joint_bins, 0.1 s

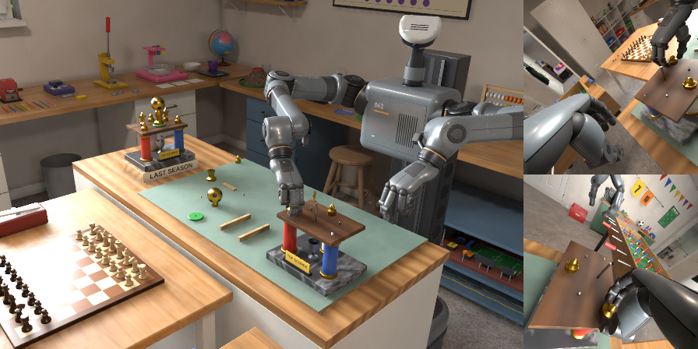R joints 90 46 -82 88 101 -45 -5, 644 26 176, 2 2 -100, 45 89 3, 30, tips 17 23 123, 26 70 125, 6 70 124, -13 40 66. L joints 76 99 -70 119 89 -53 28, 581 312 252, 0 0 -100, -97 26 0, 35, tips 17 -21 123, 26 -72 124, 6 -72 124, -13 -40 66. Torso joints 564. Base. Camera 1521 832 799, -63 -67 -40, -73 68 2

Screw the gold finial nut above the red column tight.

124 114 143 102 145 101 78 76 128 129 128 128 127 128 128 128 128 128 128 128 128 128 128 128 129 128 127 92 128 128 128 128 128 128 128 128 128 128 128 128 127 128 128 128
